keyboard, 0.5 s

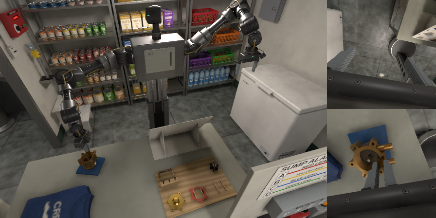R -521 879 701, 0 100 0, 10 0 99, 12. L 519 542 1040, 0 100 0, -97 0 -24, 110. Base. Camera 1023, -2 63 78, 100 4 0

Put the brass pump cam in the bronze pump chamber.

R> a1 f3 x12
